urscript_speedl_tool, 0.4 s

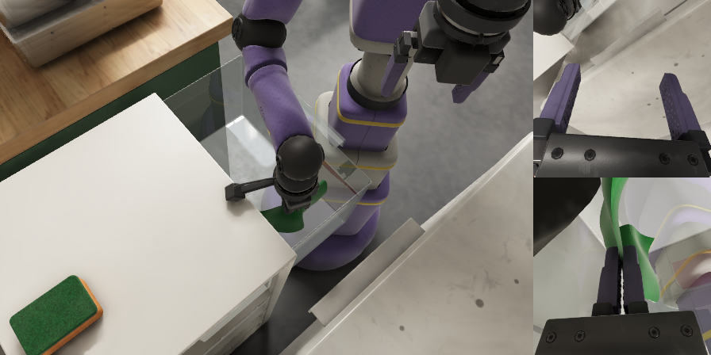R 69 663 266, 0 100 0, -32 0 95, 2. L 185 329 271, 0 100 0, 100 0 -8, 68. Camera 1464, 4 90 44, 100 -5 0

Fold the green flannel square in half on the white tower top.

speedl(in_tool([0.017, 0.039, 0.034, 0.03, 0.01, -0.07]), a=5) # right
rq_move(255) # right
speedl(in_tool([0.000, 0.000, 0.000, 0.00, 0.00, 0.00]), a=5) # left
rq_move(0) # left
